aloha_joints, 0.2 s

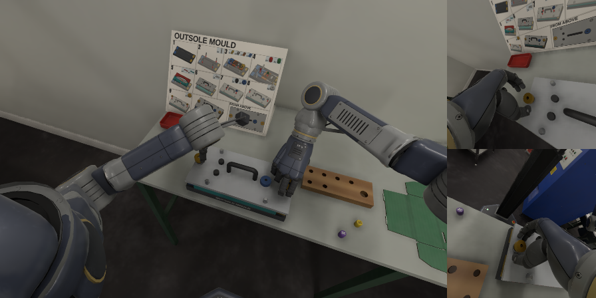R joints 7 81 -91 50 114 -104 -123, 461 -35 79, 0 0 -100, -98 20 0, 39, tips 15 19 125, 24 74 125, 7 74 125, -10 40 66, -21 39 59. L joints 46 51 -75 114 15 -115 80, 459 232 109, 0 0 -100, -72 -69 0, 42, tips 15 -18 124, 23 -76 126, 7 -76 125, -10 -40 66, -21 -39 59. Torso joints 569. Base. Camera 106 27 605, 60 22 -77, 34 -94 0
[0.807, 0.882, -1.312, 1.996, 0.255, -2.016, 1.390, 0.44, 0.015, -0.018, 0.124, 0.023, -0.076, 0.126, 0.007, -0.076, 0.125, -0.010, -0.040, 0.066, -0.021, -0.039, 0.059, 0.117, 1.406, -1.588, 0.875, 1.989, -1.820, -2.140, 0.41, 0.015, 0.019, 0.125, 0.024, 0.074, 0.125, 0.007, 0.074, 0.125, -0.010, 0.040, 0.066, -0.021, 0.039, 0.059, 0.569, 0.000, 0.000, 0.000]

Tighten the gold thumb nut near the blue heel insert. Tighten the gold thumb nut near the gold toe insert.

[0.822, 0.870, -1.328, 1.990, 0.244, -1.995, 1.386, 0.44, 0.015, -0.018, 0.124, 0.023, -0.075, 0.126, 0.007, -0.075, 0.125, -0.010, -0.040, 0.066, -0.022, -0.039, 0.059, 0.116, 1.407, -1.587, 0.873, 1.990, -1.820, -2.139, 0.40, 0.015, 0.019, 0.125, 0.024, 0.074, 0.125, 0.007, 0.074, 0.125, -0.010, 0.040, 0.066, -0.022, 0.039, 0.058, 0.569, 0.000, 0.000, 0.000]
